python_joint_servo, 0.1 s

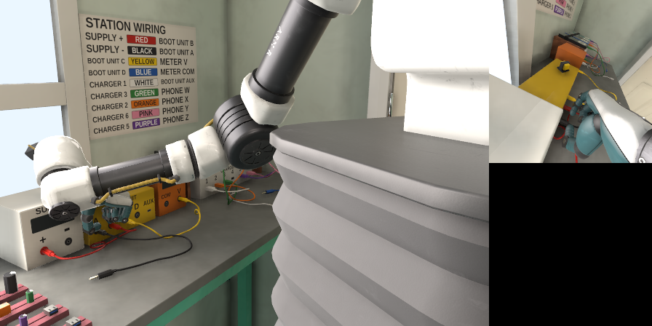R joints 1 37 74 -2 -102 143, 260 -619 39, 6 -29 -96, -85 -52 10, 9, tips 16 30 105, 19 64 108, 7 43 67, -10 41 59, -22 40 53. Torso joints 433. Base. Camera 322 219 361, -40 -89 -23, -91 41 0
arm.servo_j([0.013, 0.637, 1.300, -0.026, -1.786, 2.504])
arm.gripper.move(0.009)
arm.move_thumb(0.016, 0.030, 0.105)
arm.move_index(0.019, 0.064, 0.108)
arm.move_middle(0.007, 0.043, 0.067)
arm.move_ring(-0.010, 0.041, 0.059)
arm.move_little(-0.022, 0.040, 0.053)
torso.move(0.433)
base.move(0.000, 0.000, 0.000)

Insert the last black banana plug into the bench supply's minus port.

arm.servo_j([-0.165, 0.677, 1.563, -0.021, -1.785, 2.450])
arm.gripper.move(0.010)
arm.move_thumb(0.017, 0.029, 0.106)
arm.move_index(0.017, 0.065, 0.108)
arm.move_middle(0.007, 0.043, 0.073)
arm.move_ring(-0.010, 0.041, 0.065)
arm.move_little(-0.022, 0.039, 0.056)
